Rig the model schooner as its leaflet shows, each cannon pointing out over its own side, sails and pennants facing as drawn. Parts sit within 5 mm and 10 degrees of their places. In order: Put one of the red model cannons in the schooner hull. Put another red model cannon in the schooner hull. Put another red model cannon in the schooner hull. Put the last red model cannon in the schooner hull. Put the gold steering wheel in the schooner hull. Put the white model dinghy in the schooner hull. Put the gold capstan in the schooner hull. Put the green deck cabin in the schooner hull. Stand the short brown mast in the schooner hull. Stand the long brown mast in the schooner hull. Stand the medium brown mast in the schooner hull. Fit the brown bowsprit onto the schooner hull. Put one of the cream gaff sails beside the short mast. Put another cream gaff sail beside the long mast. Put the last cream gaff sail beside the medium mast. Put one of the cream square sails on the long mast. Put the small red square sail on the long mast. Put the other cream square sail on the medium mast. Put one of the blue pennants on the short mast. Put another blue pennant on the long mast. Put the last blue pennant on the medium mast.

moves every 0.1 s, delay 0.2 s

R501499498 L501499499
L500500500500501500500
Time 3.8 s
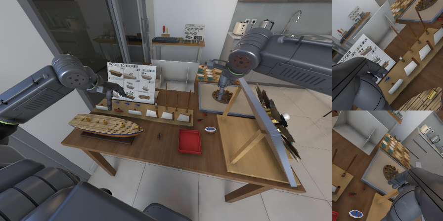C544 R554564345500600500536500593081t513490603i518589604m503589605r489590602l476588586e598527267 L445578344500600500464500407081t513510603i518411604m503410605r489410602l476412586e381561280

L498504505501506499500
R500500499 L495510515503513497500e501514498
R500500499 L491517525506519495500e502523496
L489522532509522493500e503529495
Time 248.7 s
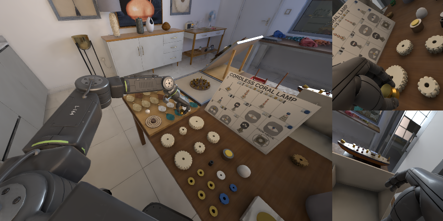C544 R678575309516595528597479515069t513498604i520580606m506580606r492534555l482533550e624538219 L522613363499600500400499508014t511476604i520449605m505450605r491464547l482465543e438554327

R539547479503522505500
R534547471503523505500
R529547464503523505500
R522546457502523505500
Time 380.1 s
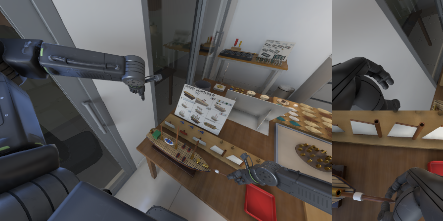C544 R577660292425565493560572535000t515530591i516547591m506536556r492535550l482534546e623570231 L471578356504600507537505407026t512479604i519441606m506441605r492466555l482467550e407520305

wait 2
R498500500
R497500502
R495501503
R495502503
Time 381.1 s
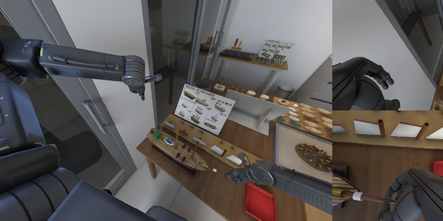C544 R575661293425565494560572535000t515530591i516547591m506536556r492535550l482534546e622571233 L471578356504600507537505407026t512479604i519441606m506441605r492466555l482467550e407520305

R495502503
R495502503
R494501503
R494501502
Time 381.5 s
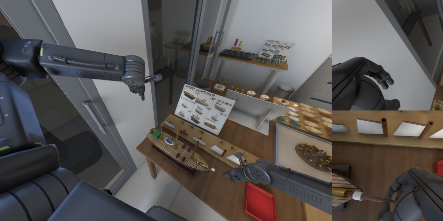C544 R573662295425565494560572535000t515530591i516547591m506536556r492535550l482534546e621572234 L471578356504600507537505407026t512479604i519441606m506441605r492466555l482467550e407520305

R495501502
R496501502
hold
R498500500
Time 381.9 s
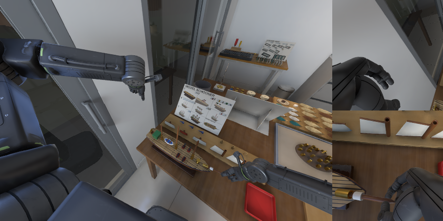C544 R571663296425565494560572535000t515530591i516547591m506536556r492535550l482534546e621573236 L471578356504600507537505407026t512479604i519441606m506441605r492466555l482467550e407520305

hold
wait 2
Rt500501499i500499499
Rt499500500i500499500
Rt500499500i500501500
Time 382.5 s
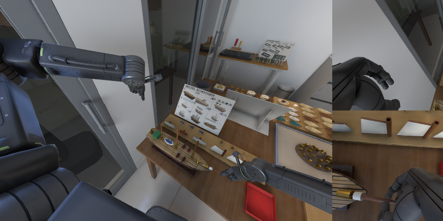C544 R571663296425565494560572535000t515530591i516547591m506536556r492535550l482534546e620573237 L471578356504600507537505407026t512479604i519441606m506441605r492466555l482467550e407520305

Rt500498500i500502500
Rt501498500i500503500
Rt501497500i500503500
Rt500494500i499507500m500500502r500500502l500500501
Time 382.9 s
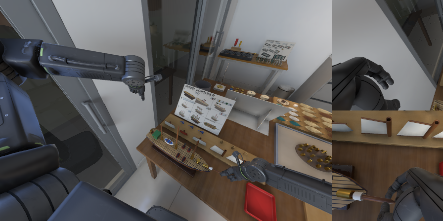C544 R571663296425565494560572535002t514528591i516548591m506536556r492535550l482534546e620573237 L471578356504600507537505407026t512479604i519441606m506441605r492466555l482467550e407520305

Rm500500504
Rt499497500m500500504l500500501
Rm500500503r500500502l500500501
Rm500500502l500500501
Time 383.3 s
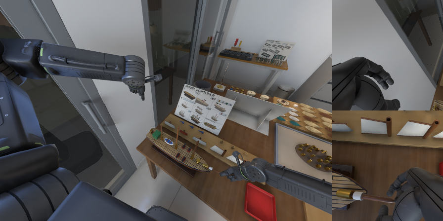C544 R571663296425565494560572535011t515523591i515555591m506536559r492535552l482534547e620573237 L471578356504600507537505407026t512479604i519441606m506441605r492466555l482467550e407520305

Rl500500501
R504496500r500499501l500500501
R511489500r500499502l501499502e503490498
R520477502501499498500r500499501l501499502
R528464503504497496500r500499501
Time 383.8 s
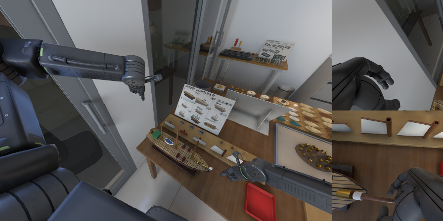C544 R571663296425565494560572535011t514522591i515556591m506536562r492535554l482534548e620573237 L471578356504600507537505407026t512479604i519441606m506441605r492466555l482467550e407520305

R528454505508495492500
R523448507512493489500
R515446508514491487500
R508446509515490486500
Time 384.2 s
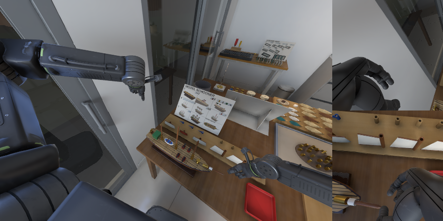C544 R579653297428569494562568540011t514522591i515556591m506536562r492534556l482533550e623567231 L471579356504600507537505407026t512479604i519441606m506441605r492466555l482467550e407520305

R503447510516490485500
R500448511516490485500e503483488
R497449512516490485500e502483492
R495449511516489485500
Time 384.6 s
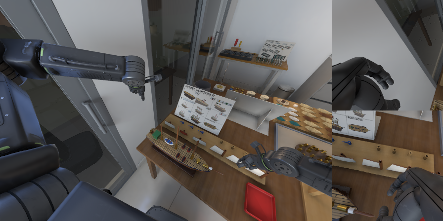C544 R584635301440580500566549557011t514522591i515556591m506536562r492533556l482533550e626560224 L471579356504600507537505407026t512479604i519441606m506441605r492466555l482467550e407520305

R493449510516489486500
R493449510516489486500
R492448510516490485500
R490446511516490485500
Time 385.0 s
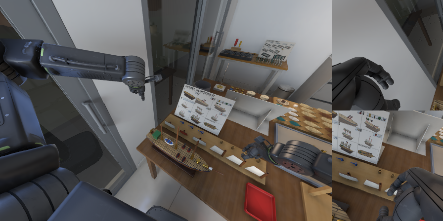C544 R583618305455589510565525572011t514522591i515556591m506536562r492533556l482533550e626555221 L471579356504600507537505407026t512479604i519441606m506441605r492466555l482467550e407520305

R488445512516490485500
R488444512516490485500e500485503
R489444512516490485500e499483504
R490443511516489485500
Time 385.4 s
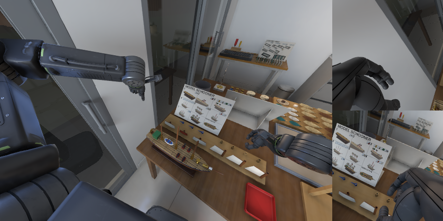C544 R582603309468592520559503581011t514522591i515556591m506536562r492533556l482533550e626551220 L471579356504600507537505407026t512479604i519441606m506441605r492466555l482467550e407520305

R490443510516489486500
R490442511516490486500
R491442511516490486500
R491441511516490485500
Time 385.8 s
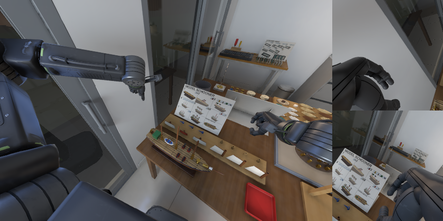C544 R578581314482591536545475586011t514522591i515556591m506536562r492533556l482533550e626546221 L471579356504600507537505407026t512479604i519441606m506441605r492466555l482467550e407520305

R492441511516490485500e497483503
R492440511516490485500
R493441512516490485500
R494443512516490486500
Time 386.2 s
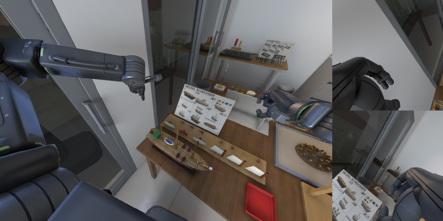C544 R576563318492586549530455584011t514522591i515556591m506536562r492533556l482533550e625541222 L471579356504600507537505407026t512479604i519441606m506441605r492466555l482467550e407520305

R496451510514491488500
R498460507512493490500
R499473504508495493500
R499485501505497496500
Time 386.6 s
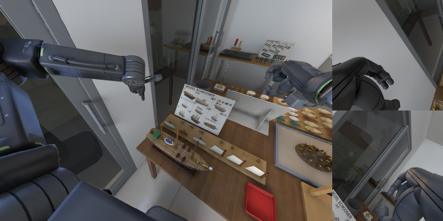C544 R574541324500576565509435575011t514522591i515556591m506536562r492533556l482533550e624536223 L471579356504600508537505407026t512479604i519441606m506441605r492466555l482467550e407520305

R500493500
hold
hold
hold
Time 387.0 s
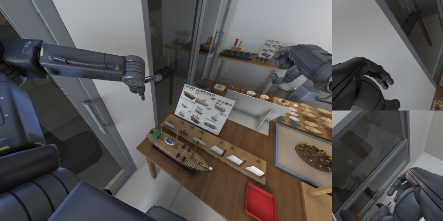C544 R574534325501571570501429571011t514522591i515556591m506536562r492533556l482533550e624535223 L471579356504600507537505407026t512479604i519441606m506441605r492466555l482467550e407520305

hold
B499494497
B498485492
B497474487
B495464483
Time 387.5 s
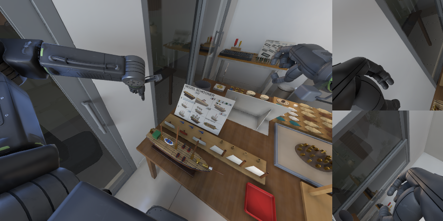C544 R574534326501571571501429571011t514522591i515556591m506536562r492533556l482533550e625535223 L471579356504600507537505407026t512479604i519441606m506441605r492466555l482467550e408520304

B493456479
B492449475
B492443472
B491440470
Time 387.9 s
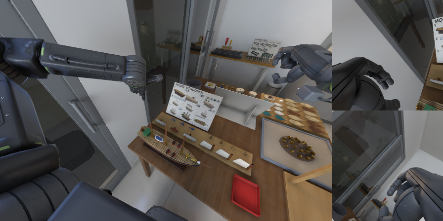C544 R575534325501571571501429571011t514522591i515556591m506536562r492533556l482533550e628535219 L472579355504600507537505407026t512479604i519441606m506441605r492466555l482467550e412520304

B491439470
R500500498 B491440470
B491442471
B492447474
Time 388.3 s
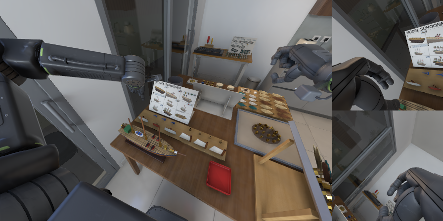C544 R574534325501571571501429571011t514522591i515556591m506536562r492533556l482533550e627535220 L471579356504600507537505407026t512479604i519441606m506441605r492466555l482467550e411520304

B493453477
B494461481
B496470485
B498480490
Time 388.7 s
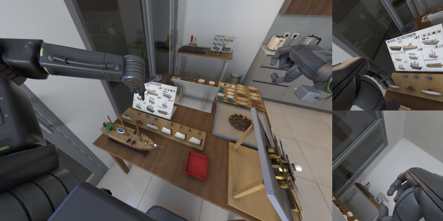C544 R574534326501571571502429571011t514522591i515556591m506536562r492533556l482533550e622535224 L470578356504600508537506407026t512479604i519441606m506441605r492466555l482467550e406520305

B499491496
R496499501
hold
hold
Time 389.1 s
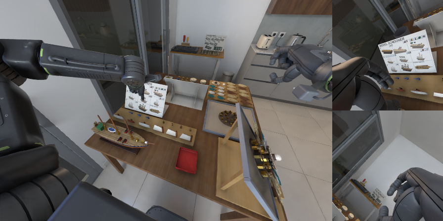C544 R573534326501571571501429571011t514522591i515556591m506536562r492533556l482533550e622535225 L470578356504600508537506407026t512479604i519441606m506441605r492466555l482467550e405521305

hold
hold
L507501509500503500500t500503500i500498499m500498500
L510503523500506500500
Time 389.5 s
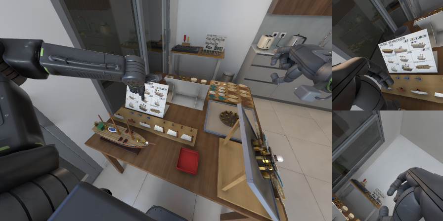C544 R574534325501571571501429571011t514522591i515556591m506536562r492533556l482533550e624535223 L471579356504600507537505407026t512479604i519441606m506441605r492466555l482467550e408520305

L514502538499511500500
L517500547499515500500e521501515
L515502547499517500500e518506515
L511506542500517500500e511516515
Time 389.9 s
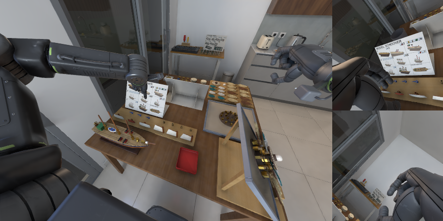C544 R574534326501571571501429571011t514522591i515556591m506536562r492533556l482533550e624535224 L474579363504600506531505405030t512482604i520439605m506439605r492466555l482467550e410521308

L505516534500518500500e501529515
L501526527500519500500e496537514
L497540520500520500500e492541511
L496552514500521500500e493537508
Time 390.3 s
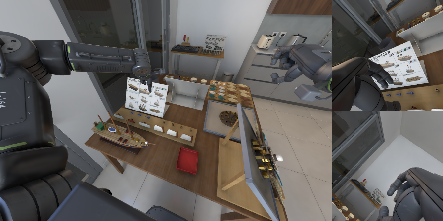C544 R574534325501571571501429571011t514522591i515556591m506536562r492533556l482533550e623535223 L478581377504600503512503401031t512482604i520439605m506439605r492466555l482467550e414525312

L497562509500520500500e497531507
L500567505500518500500
L503570502500515500500
L505571500500513500500e510537511
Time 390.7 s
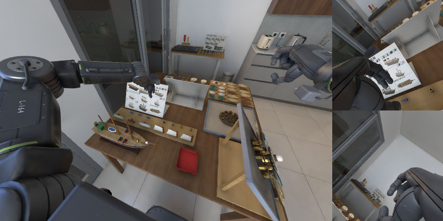C544 R574534325501571571501429571011t514522591i515556591m506536562r492533556l482533550e624535223 L478598383504600501488501401031t512482604i520439605m506439605r492466555l482467550e413537316

L505572500500511500500
L505572500500509500500
L505570500500507500500
L505569499500505500500
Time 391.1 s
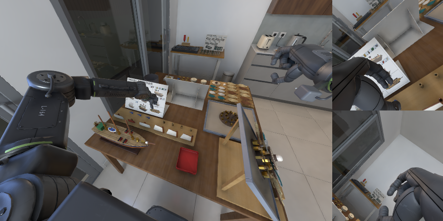C544 R574534325501571571501429571011t514522591i515556591m506536562r492533556l482533550e624535223 L479622384504600499472500404031t512482604i520439605m506439605r492466555l482467550e416548319

L504568499
L503565499501502499500e525540505
L501555499e523534503
L500543499501501500500
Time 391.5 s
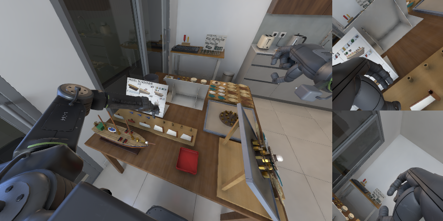C544 R574534325501571571501429571011t514522591i515556591m506536562r492533556l482533550e624535223 L481645385504600498465500406031t512482604i520439605m506439605r492466555l482467550e423561322

L499526499
hold
hold
hold
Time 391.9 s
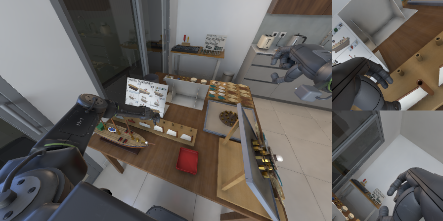C544 R574534325501571571501429571011t514522591i515556591m506536562r492533556l482533550e624535223 L481662385504600498464500407031t512482604i520439605m506439605r492466555l482467550e429571323

hold
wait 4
L505506498
L511514497499500500500
L513521497
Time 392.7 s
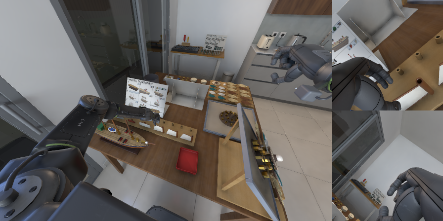C544 R574534325501571571501429571011t514522591i515556591m506536562r492533556l482533550e624535223 L481663385504600499464500407031t512482604i520439605m506439605r492466555l482467550e429572323

L511523497
L507522497
L504520498
L502518498
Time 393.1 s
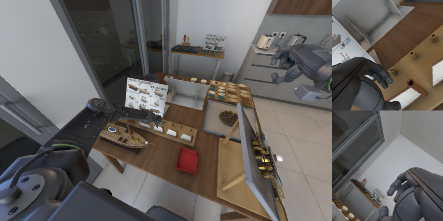C544 R574534325501571571501429571011t514522591i515556591m506536562r492533556l482533550e624535223 L485668385504600498464499407031t512482604i520439605m506439605r492466555l482467550e434576323

L500515499
L500510499
L499505499
hold
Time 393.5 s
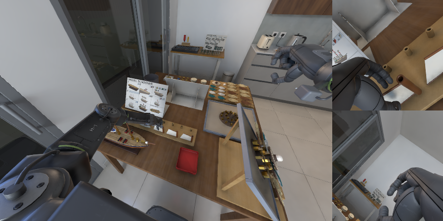C544 R574534325501571571501429571011t514522591i515556591m506536562r492533556l482533550e624535223 L486675384504600498464499407031t512482604i520439605m506439605r492466555l482467550e439581322

hold
hold
L500499498t501495500i500504500m500505500
hold
Lt500495500m500505500
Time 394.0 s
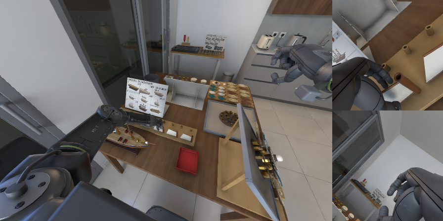C544 R574534325501571571501429571011t514522591i515556591m506536562r492533556l482533550e624535223 L486677384504600498464499407031t512482604i520439605m506439605r492466555l482467550e439583321

L500499498t500496500i500503500m500505500
Lt500496500i500503500m500505500
Lt500496500i500503500m500505500
Lt500496500i500503500m500505500
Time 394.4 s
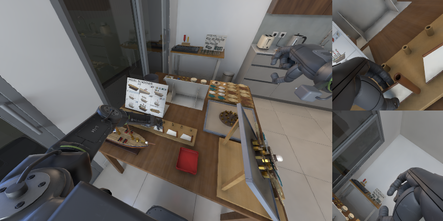C544 R574534325501571571501429571011t514522591i515556591m506536562r492533556l482533550e623535223 L486677384504600498464499407019t513476604i520444605m506446605r492466555l482467550e439583321

Lt500496500i500503500m500505500
Lt500496500i500503500m500505500
Lt500496500i500504500m500505500
Lt500496500m500505500
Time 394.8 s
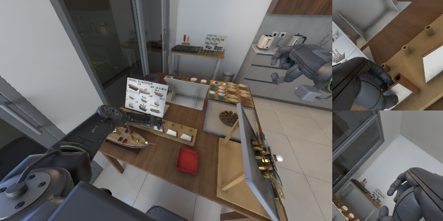C544 R574534325501571571501429571011t514522591i515556591m506536562r492533556l482533550e623535223 L486677384504600498464499407009t513471604i520448605m506453605r492466555l482467550e439583321

Lt500501500i500504501m499500500
L499495498i500504500
L499488498i500505500
L498482498t500497499m500502499
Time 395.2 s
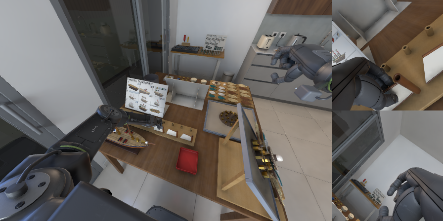C544 R574534325501571571501429571011t514522591i515556591m506536562r492533556l482533550e623535223 L486677384504600498464499407006t513471605i520452606m505454606r492466555l482467550e439583322

L498481496t501491498i500503499m500505498l500500499
L497483490t501485495i499505497m500507496r500500498l501500498
L494485482t501484494i498506497m499508496
L490487472r500500498l501500498e471490495
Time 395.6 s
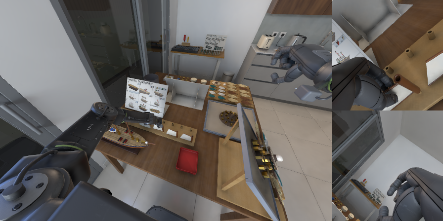C544 R574534325501571571501429571011t514522591i515556591m506536562r492533556l482533550e623535223 L486671384504600498464500407002t513470605i520455605m505455605r492466555l482467550e436579322

L485487465i498507497r500500498l501500498
L483488465t501486495r500500498
L484489470r500500498l500500498
L489492479
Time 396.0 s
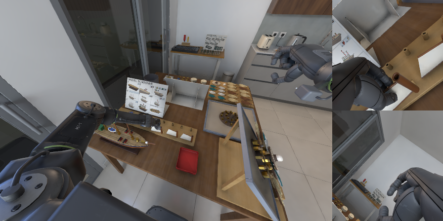C544 R574534325501571571501429571011t514522591i515556591m506536562r492533556l482533550e623535223 L482667375503600498464500407001t513469604i519455605m504456605r492466552l483467547e426576320

Lr500500498l500500498
hold
L499499498r500500498l500499498
hold
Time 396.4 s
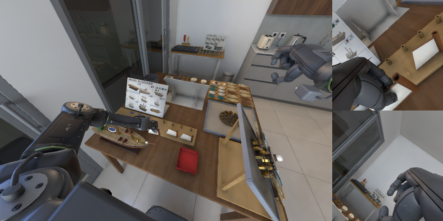C544 R574534326501571571501429571011t514522591i515556591m506536562r492533556l482533550e624535223 L479664369504600498464500407001t513469604i519455605m504456605r492466550l482467545e417574317

hold
Lr500499499l500499499
hold
Le499503498
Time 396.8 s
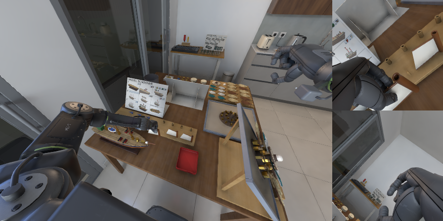C544 R574534325501571571501429571011t514522591i515556591m506536562r492533556l482533550e624535223 L479664368504600498464499407001t513469604i519455605m504456605r492466549l482466543e417574317

Le496515493
L500500499t500486495r500499499e492523487
Le490528483
Le492531481
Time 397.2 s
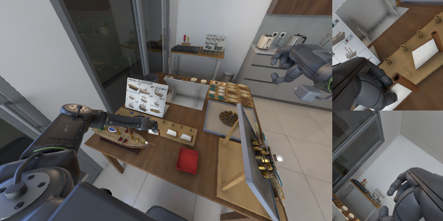C544 R574534325501571571501429571011t514522591i515556591m506536562r492533556l482533550e623535223 L479665368504600498464499407001t513469604i519455605m504456605r492465548l482465543e416576316

Le494531480
Le496531480
Le498532479
Le501533478
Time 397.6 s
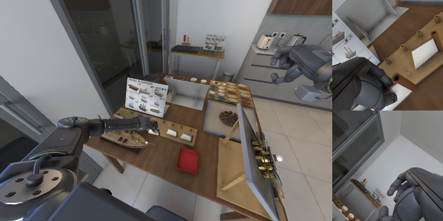C544 R574534325501571571501429571011t514522591i515556591m506536562r492533556l482533550e624535223 L479665368504600498464499407001t512469604i519455605m504456605r492464547l482465543e413586310

Le504534476
L499499500e508535475
Le512536474
Le517537473
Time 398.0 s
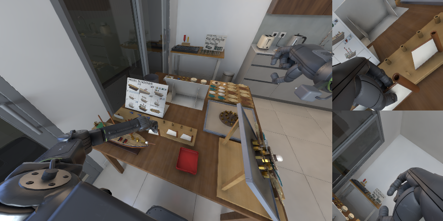C544 R574534326501571571501429571011t514522591i515556591m506536562r492533556l482533550e624535223 L479665368504600497464499407001t512469604i519455605m504456605r492464547l482465543e413596303

Le522537472
Le527537471
Le529533473
L499500499
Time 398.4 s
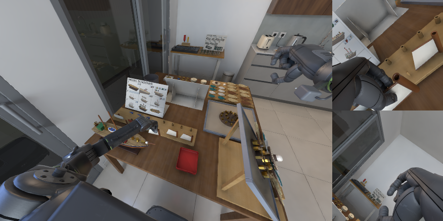C544 R574534326501571571501429571011t514522591i515556591m506536562r492533556l482533550e624535223 L479664369504600498464499407001t512469604i519455605m504456605r492464547l482465543e418609294

hold
hold
hold
L499497499
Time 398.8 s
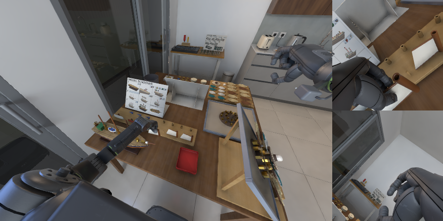C544 R574534326501571571501429571011t514522591i515556591m506536562r492533556l482533550e623535223 L479665368504600498464499407001t512469604i519455605m504456605r492464547l482465543e424617287

L494489500
L486478500
L477463501
L470453502
L465445503
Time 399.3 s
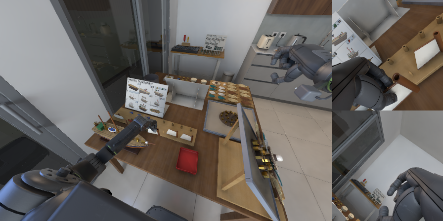C544 R574534326501571571501429571011t514522591i515556591m506536562r492533556l482533550e623535223 L478663369504600498464499407001t512469604i519455605m504456605r492464547l482465543e422616287

L463442504
L462441504500500501500
L462442504t499486495i500506498e469468508
L461444503e465461507
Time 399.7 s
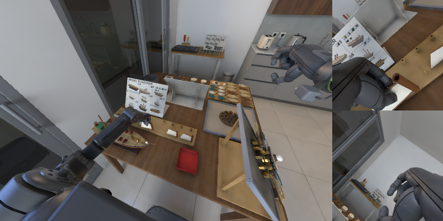C544 R574534326501571571501429571011t514522591i515556591m506536562r492533556l482533550e624535223 L466645370504600498464500407001t512469604i519455605m504456605r492464547l482465543e412609288

L460446503e461451506
L458446502e462448503
L456446502e463443500
L453448502e468446496
